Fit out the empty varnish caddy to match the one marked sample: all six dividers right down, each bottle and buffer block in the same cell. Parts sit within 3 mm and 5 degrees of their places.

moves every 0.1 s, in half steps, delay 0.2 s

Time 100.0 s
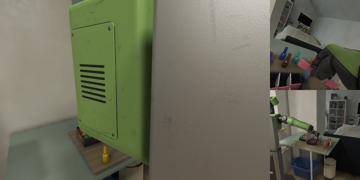C513 R495588486485594532478465591000t515539624i523554625m506553625r489542559e571519425

R470506455487468489500
R469508459487468487500
R469512461485470487500
R477516466485474485500
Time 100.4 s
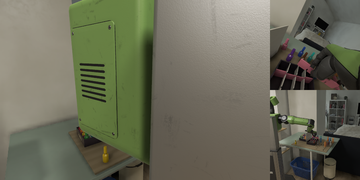C513 R489590476487597521453476585000t515539624i523554625m506553625r489542559e564503432

R484518475487478485500
R489516487491484487500
R496512496495490490500
R498508500497494494500
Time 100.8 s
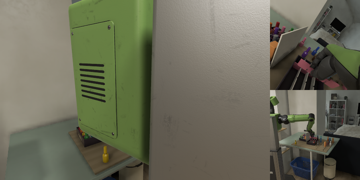C513 R486593470494599511438488578000t515539624i523554625m506553625r489542559e551492439

hold
hold
hold
R502502500498498502500
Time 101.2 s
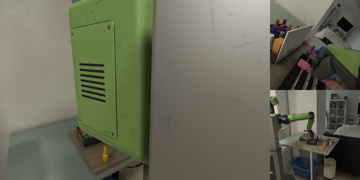C513 R485594470497600508435492576000t515539624i523554625m506553625r489542559e547490440

R502504500494498503500
R502504500494498503500i500497499m500499500
R500502500496498502500
hold
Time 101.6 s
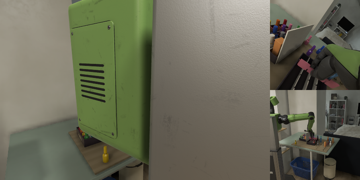C513 R486595470496600505434493575000t515539624i523554625m506553625r489542559e549491439

hold
hold
R500498498502502498500
R498498498504506496500
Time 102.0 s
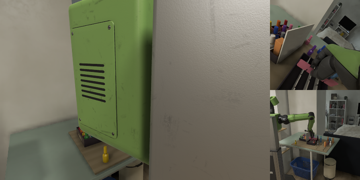C513 R486595470495600504434494575000t515539624i524553625m506554625r489542559e549491439

R496498496504508496500
R496498496504506496500
hold
hold
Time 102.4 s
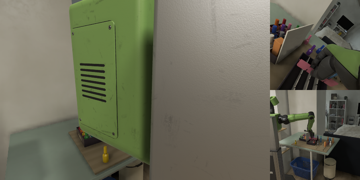C513 R485595469498600508437493577000t515539624i524553625m506554625r489542559e545489440

R502500500500502500500
hold
hold
hold
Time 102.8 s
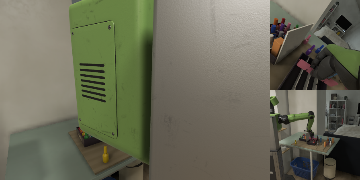C513 R485595469498600508438492578000t515539624i524553625m506554625r489542559e545489441

hold
R500504500e500504500
R500518500e500518500
R498532500e500532500
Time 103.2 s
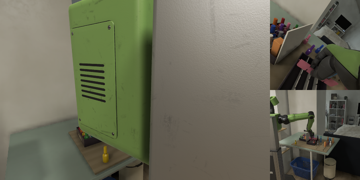C513 R485595469498600508438492578000t515539624i524553625m506554625r489542559e545489441

R498540500e498540500
R498538500e500538500
R500524500t500504499m500497499e500524500
Re500508500
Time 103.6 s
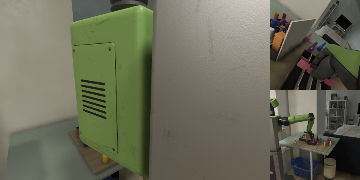C513 R485604469498600508438493578000t515539624i524553625m506554625r489542559e545497441

hold
hold
hold
hold
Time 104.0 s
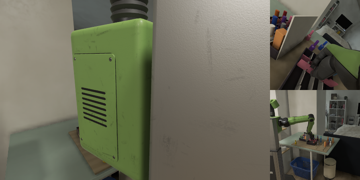C513 R485604470498600508438493578000t515538624i524553625m506553626r489542559e545498441

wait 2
R500500500
hold
R498502500
R498504500
R500506500e502508500
R500508500e504510498
R500508500e502510500
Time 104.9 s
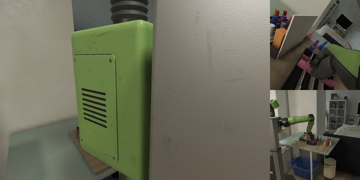C513 R485605470498600508438493578000t515538624i524553625m506553626r489542559e544499441

R500508500e500508500
R498508500e502508500
R498508500e500510500
R500508500e500510500
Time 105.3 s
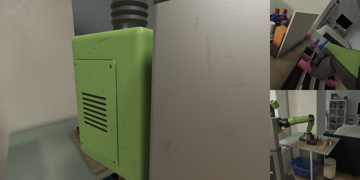C513 R485607470498600508438493578000t515538625i524553625m506553626r489542559e544501441

R500510500e502510500
R500510500e502510500
R500508500e500508500
R500506498e500506500
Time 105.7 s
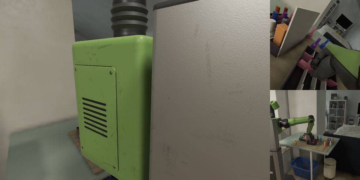C513 R485609470498600508438492578000t515538625i524553625m506553626r489542559e544503441

R500506498e500508500
R500506500e500506500
R500504500e500506500
R500504500e502504500
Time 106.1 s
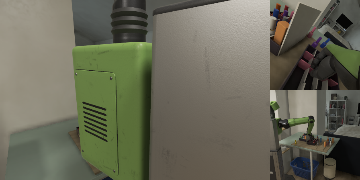C513 R485610470498600508438493578000t515538625i524553625m506553625r489542559e544504441

R500500500
hold
hold
R500500500
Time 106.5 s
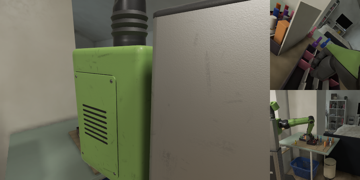C513 R485610470498600508438493578000t515538625i524553625m506553625r489542559e544504441

hold
Rt501503499i499499499m500499499
Rt500501500i500499500m500499500
Rt500499500i500501500m500501500
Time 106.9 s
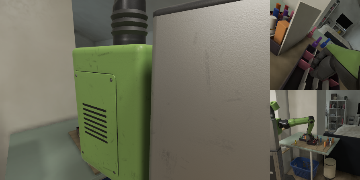C513 R485610470498600508438493578000t515538625i524553625m506553625r489542559e544504441

Rt500497500i500502500m500503500
Rt500496500i500504500m500504500
Rt500495500i500506500m500506500r500500501
Rt500497500r500499504
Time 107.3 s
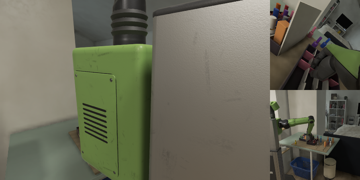C513 R485610470498600508438493578005t515536625i524555625m506556625r489542559e544504441

Rr500499505
Rr501499505
Ri500501500r501499504
R500498500502500500500
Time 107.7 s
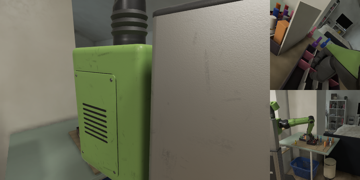C513 R485610470498600508438493578013t515533625i524560625m506560625r489541563e544504441

R500490500506500503500
R500482498510500505500
R502476496513502507500
R504474502515504507500
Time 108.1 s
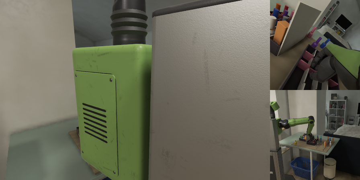C513 R485608470497599512438489578013t515533625i524561625m506560625r490540566e549506439

R509472517517512508500
R517472532519522508500t500495500i500505500m500505500
R528478543519528508500
R536486549515530507500
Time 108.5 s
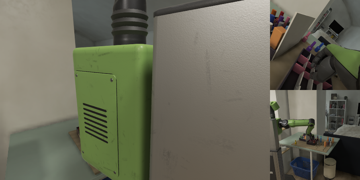C513 R487603473493597523445477580013t515533625i524561625m506560625r490540566e561515434

R540490550513532507500m500502500
R542494550511534507500
R542498550510534505500
R544498550510536505500
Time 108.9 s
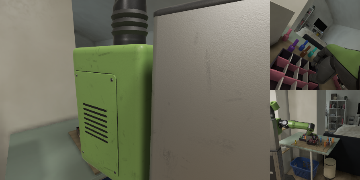C513 R495600484495593535466465587023t515528625i524565625m506566625r490540566e569528428

R542498550508536505500
R538498552505536507500
R533496553503536506500
R531492553503536506500
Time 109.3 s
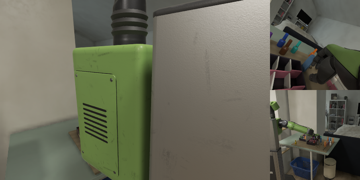C513 R506600496502591541496459591023t515528625i524566625m506566625r490540566e570545422

R529492553501534508500
R529492553501534508500
R530494551497534510500
R528496549495534510500
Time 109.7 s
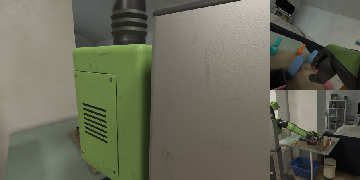C513 R512600508508591540522459589023t515528625i524566625m506566625r490540566e562557421

R528496547493534509500
R528496543491534509500
R529498539489532509500
R529500535487532509500
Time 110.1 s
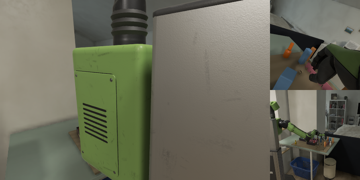C513 R517600517510594534545466583023t515528625i524566625m506566625r490540566e549563424

R529500531485530509500
R530502527483528511500
R528504519483528511500
R525504512483526513500
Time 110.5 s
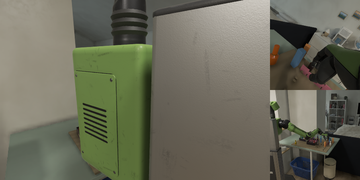C513 R523601524509597520565479573023t515528625i524566625m506566625r490540566e536560431

R522504506483522511500
R516506499485516509500
R510506497489510507500
R506504497494508503500
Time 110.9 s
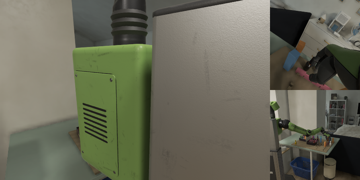C513 R528602526502600504580496560023t515528625i524565625m506566625r490540566e527554436

hold
hold
R500514500500498500500t500503500i500499500m500498500
R500528500t500504499m500498499
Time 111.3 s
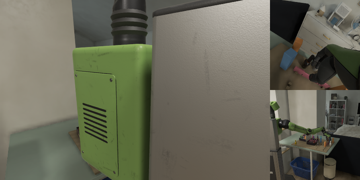C513 R529603526500600501582499558023t515528625i524565625m506566625r490540566e526552437

R500532500502498502500t501508498i500497499m500496498r500500499
R500532500t500501500i500501500m500499500r499500500
R500526498500498502500t500504499i500499500m500498500r500500499
R500520500t500499501i500499501m500499501r500500501
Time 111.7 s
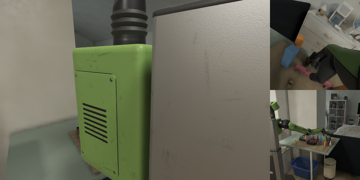C513 R529609526499600502581500559015t515533623i524564625m506563624r490540565e525554437

R500512500t500502500i500497500m500496500
R498510500502500500500t500502501i500496501m500496501
Ri500495500m500496500
Rt500503500i500495500m500495500
